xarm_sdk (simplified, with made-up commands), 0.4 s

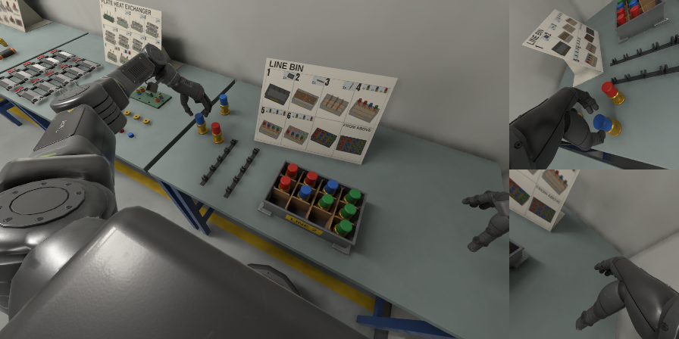R 425 -330 1026, 0 0 -100, 100 1 0, 96, tips 15 -12 123, 21 106 124, 4 106 125, -13 107 122, -28 104 102. L 498 516 950, 0 0 -100, -50 87 0, 42, tips 15 -18 124, 23 -75 125, 7 -75 125, -9 -41 66, -21 -39 59. Base. Head 28 56. Camera 54 34 1475, 49 26 -83, 47 -88 0
right.set_servo_cartesian([424.8, -330.4, 1025.9, -179.9, -0.1, 90.4])
right.set_gripper_position(850)
right.move_thumb(15.0, -12.0, 123.1)
right.move_index(21.1, 105.7, 124.2)
right.move_middle(4.0, 106.2, 125.3)
right.move_ring(-12.5, 106.7, 121.6)
right.move_little(-28.2, 104.4, 102.2)
left.set_servo_cartesian([498.4, 516.0, 949.8, -179.9, 0.0, -150.1])
left.set_gripper_position(368)
left.move_thumb(14.7, -18.2, 124.0)
left.move_index(23.4, -74.8, 125.1)
left.move_middle(6.6, -74.7, 124.6)
left.move_ring(-9.5, -40.5, 66.3)
left.move_little(-20.9, -39.2, 59.2)
base.move(0.0, 0.0, 0.0)
head.move(28.0, 55.9)

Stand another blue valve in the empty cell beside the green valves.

right.set_servo_cartesian([425.3, -330.5, 1025.7, -180.0, -0.2, 90.4])
left.set_servo_cartesian([499.5, 516.4, 926.1, -180.0, 0.0, -150.1])
left.move_thumb(14.8, -18.1, 124.0)
left.move_index(23.4, -75.3, 125.0)
left.move_middle(6.5, -74.0, 124.5)
left.move_ring(-9.5, -40.6, 66.5)
left.move_little(-20.7, -39.2, 59.2)
base.move(0.1, 0.0, 0.0)
